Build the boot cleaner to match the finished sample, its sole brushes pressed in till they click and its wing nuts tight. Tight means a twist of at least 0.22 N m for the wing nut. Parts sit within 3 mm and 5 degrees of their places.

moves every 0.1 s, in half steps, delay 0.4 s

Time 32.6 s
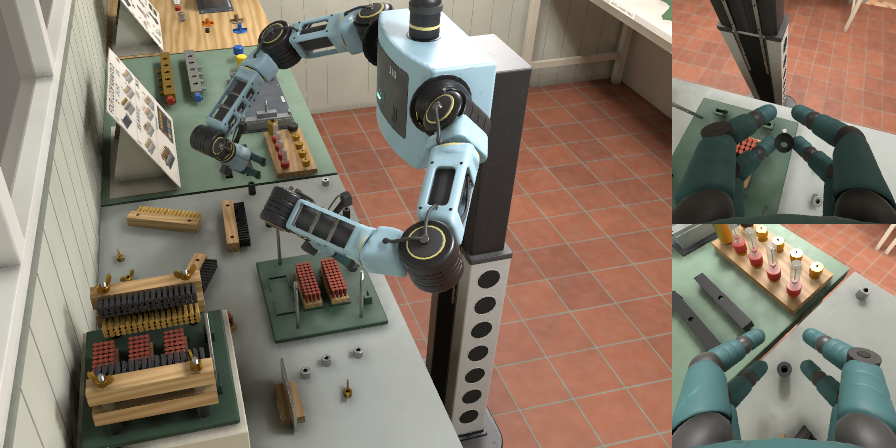C536 R437755673536571560586500448035t519475631i519526631m481525631r481475631e461674687 L505725543562571534548500412013t519515631i519485631m481485631r481515631e534679481

R504546502 L536514518
R502544502 L522516510
R502536502 L508518504
R500526502 L502520500r500490497
R502514500500498500500 L502516500
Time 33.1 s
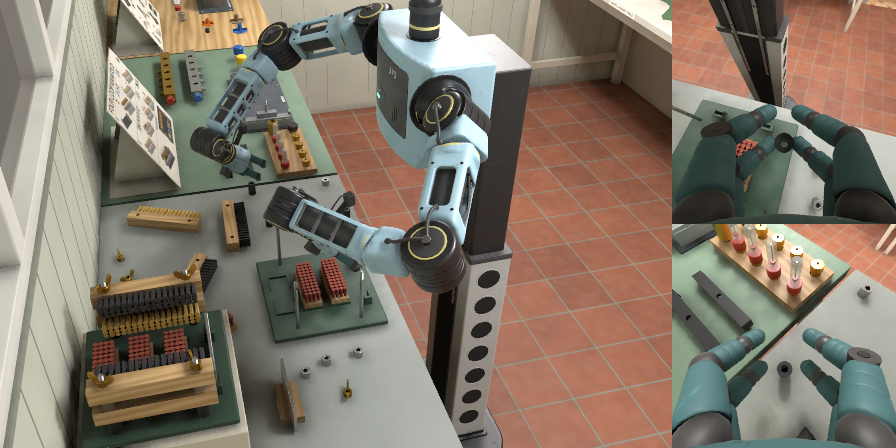C536 R437757673537571560586500448035t519475631i519526631m481525631r481475631e461675686 L507726544562571534548500412013t519515631i519485631m481485631r481515631e535679481

hold
hold
hold
hold
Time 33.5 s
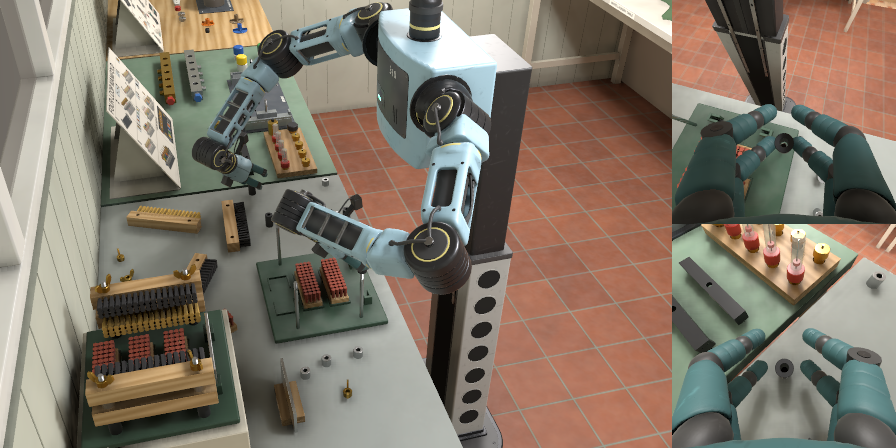C536 R437764673537571560586500448035t519475631i519526631m481525631r481475631e461679682 L510729545562571534548500412013t519515631i519485631m481485631r481515631e536680481

hold
hold
Lr500489497
R502498498
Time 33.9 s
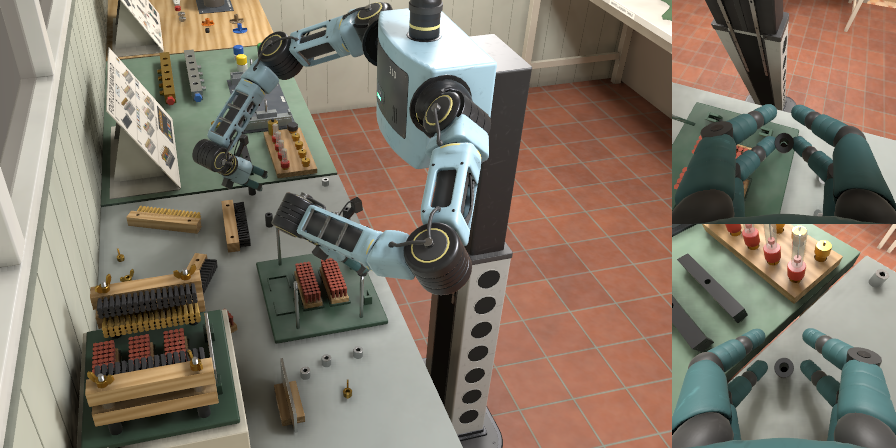C536 R437765673536571561586500449035t519475631i519526631m481525631r481475631e461679682 L510730545562571534548500412013t519515631i519485631m481485631r481515631e536680481

hold
hold
Lr500489496
hold
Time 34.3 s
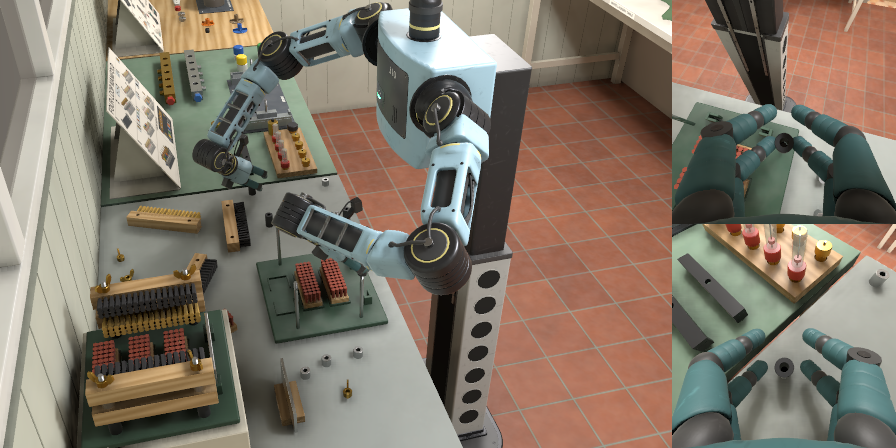C536 R437765673536571561586500449035t519475631i519526631m481525631r481475631e461679682 L510730545562571534548500412013t519515631i519485631m481485631r481515631e536680481

Lm500510497
hold
Rt500511500i500489500m500490500r500511500
Rt500506499i500491498m500491498r500509498
Rt500503500i500496500m500496500r500504500 Lr500489495
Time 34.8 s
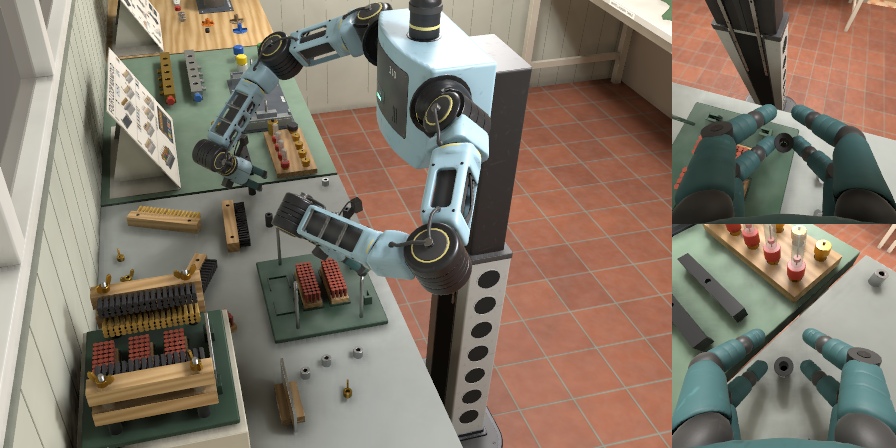C536 R437765673536571561586500449035t519475631i519526631m481525631r481475631e461679682 L510730545562571534548500412013t519515631i519485631m481485631r481515632e536680481

Rt500501499i500498499m500498499r500502499
Rt500510497i500486495m500486495r500514495 Lm500511496
Rt500504500i500497500m500496500r500503500
Rt500498501i500501501m500500501r500500501 Lr500490496
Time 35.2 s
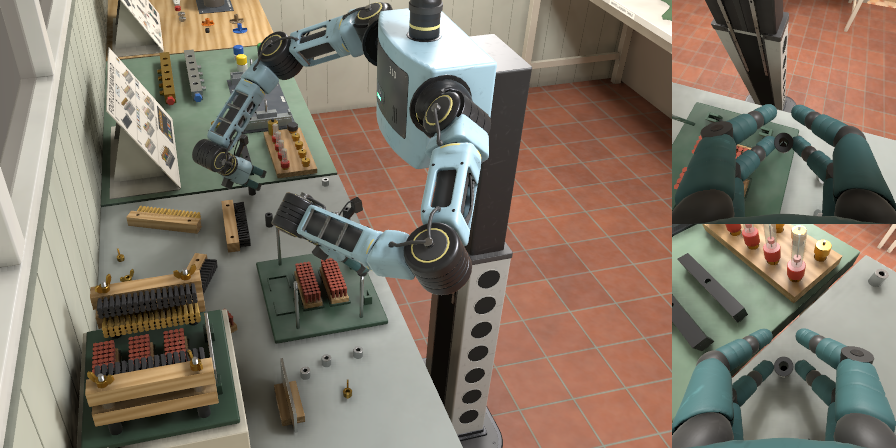C536 R437765673536571561586500449021t519481631i519518630m481518631r481482630e461679682 L510730545562571534548500412013t519515631i519485631m481485631r481515631e536680481

Rt500504498i500492497m500487495r500513495
Rt500513494i500479490m500476488r500525488
Rt500515493i500478488m500474486r500526486
Rt500507497i500488494m500477489r500523489 Lm500512495
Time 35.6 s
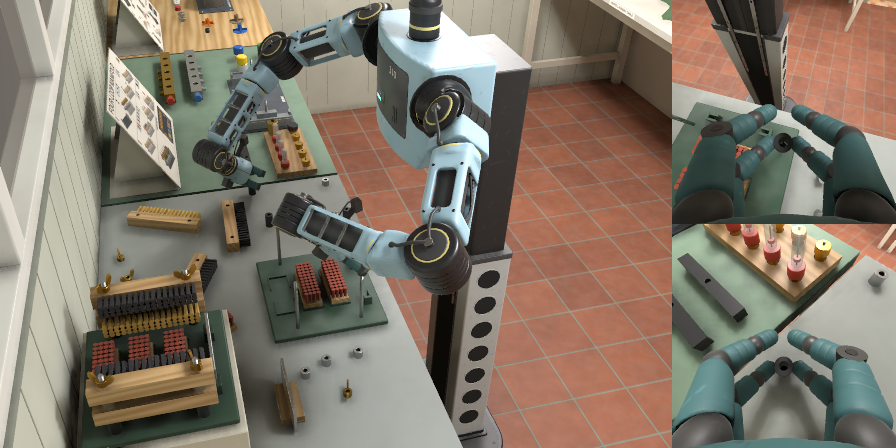C536 R437765673536571561586500449009t519486630i519512629m481516630r481484630e461679682 L510730545562571534548500412013t519515631i519485631m481484632r481514631e536680481

Rt500504498i500493496m500481491r500520490
R502496500t500502499i500496497m500483492r500518492 L502512500
R502490500i500497498m500484493r500516493 L502534500r500490496
R502476500t500501500i500498499m500485494r500515494 L502554500
